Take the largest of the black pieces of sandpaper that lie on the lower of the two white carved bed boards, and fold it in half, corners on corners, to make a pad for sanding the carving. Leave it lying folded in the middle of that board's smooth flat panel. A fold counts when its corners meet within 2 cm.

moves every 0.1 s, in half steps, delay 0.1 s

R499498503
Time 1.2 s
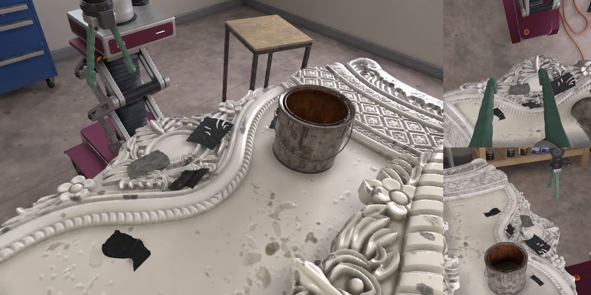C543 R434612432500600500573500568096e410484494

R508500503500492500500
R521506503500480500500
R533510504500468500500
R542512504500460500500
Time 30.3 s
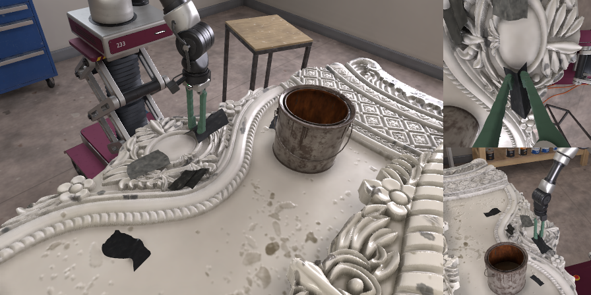C543 R487653433500600500420500560011e436519466

R498492501
R498490501500500500495
R499492503
R499494503
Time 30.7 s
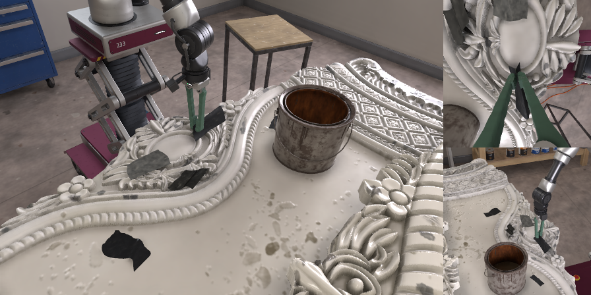C543 R487652433500600499420501560001e436518466

hold
hold
hold
hold
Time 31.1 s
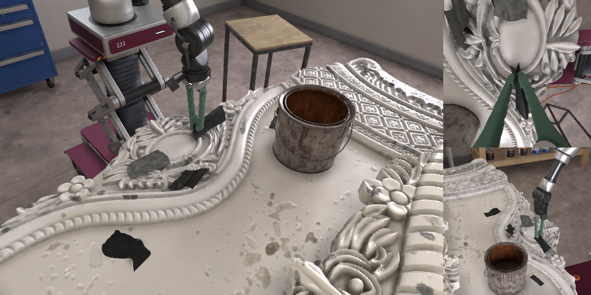C543 R487652433500600499420501560001e436518466

hold
hold
hold
hold
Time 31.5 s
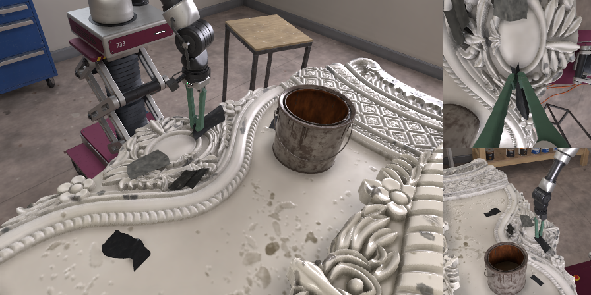C543 R487652433500600499420501560001e436518466

hold
hold
hold
hold
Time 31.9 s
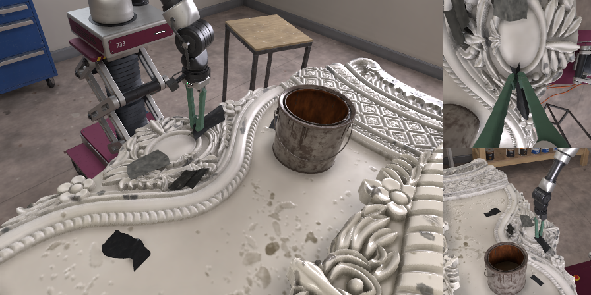C543 R487652433500600500420501560001e436518466

hold
hold
hold
hold
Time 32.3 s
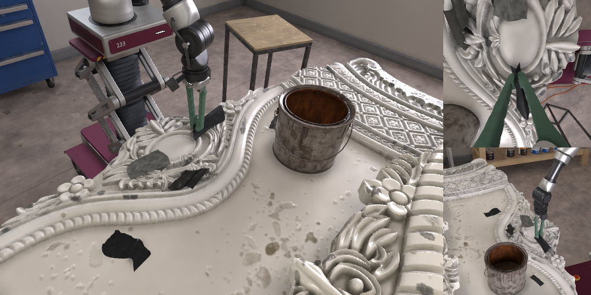C543 R487652433500600500420501560001e436518466

hold
hold
hold
hold
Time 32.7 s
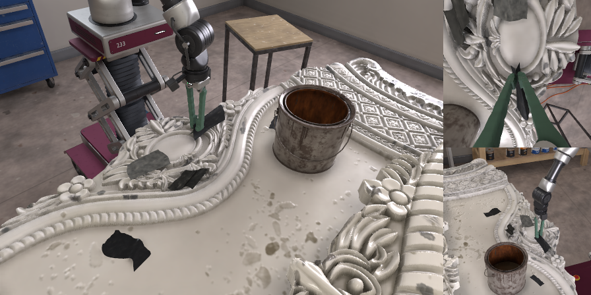C543 R487652433500600500420501560001e436518466

hold
hold
hold
hold
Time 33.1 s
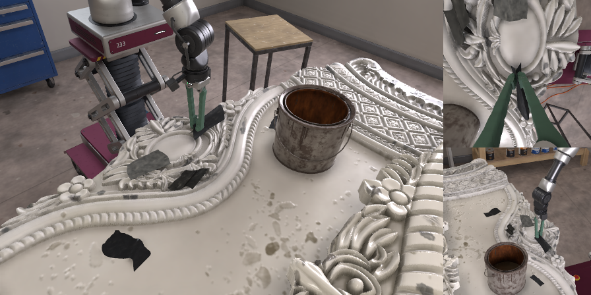C543 R487652433500600500420500560001e436518466

hold
hold
hold
hold
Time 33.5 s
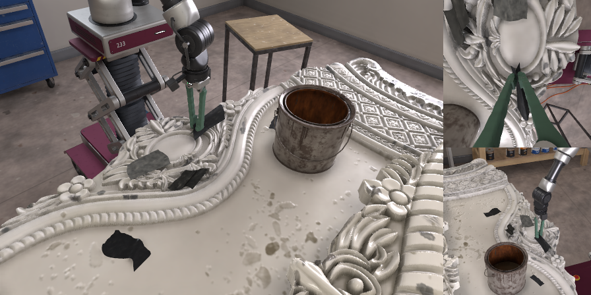C543 R487652433500600499420501560001e436518466

hold
hold
hold
hold
